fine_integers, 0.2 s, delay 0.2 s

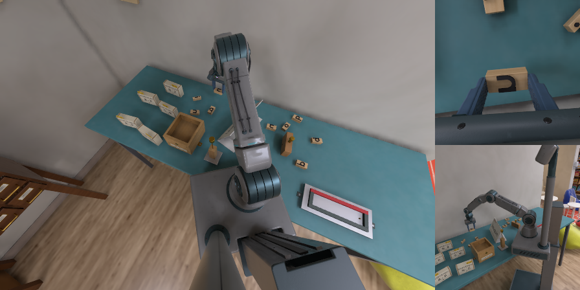R 703 -25 82, 0 0 -100, 65 76 0, 55. Base. Head -12 63. Camera -14 137 746, 44 -9 -89, -21 -98 0
70304,-2472,8181,10939,29422,47,5483,0,0,0,-2106,11008

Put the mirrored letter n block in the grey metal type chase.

62594,-7823,13866,13417,28421,39,4500,0,0,0,-2090,10982
